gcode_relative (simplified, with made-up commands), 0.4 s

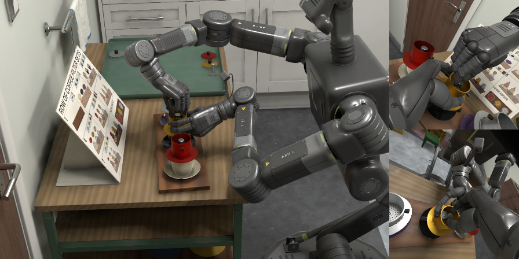R 512 -132 151, 0 1 -100, -94 35 1, 8, tips 15 30 124, 16 63 125, 6 43 74, -10 41 66, -21 40 59. L 512 -132 118, 75 -51 -41, -56 -83 0, 51, tips 15 -13 125, 24 -78 125, 7 -79 125, -10 -43 56, -22 -42 51. Base. Camera 564 1388 1099, -6 -83 -56, -100 8 -2

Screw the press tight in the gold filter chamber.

T1 G91 G1 X0.7 Y-0.4 Z-2.1
T2 G91 G1 X-0.2 Y-0.6 Z0.0 A0.0 B0.0 C0.0 S35.8
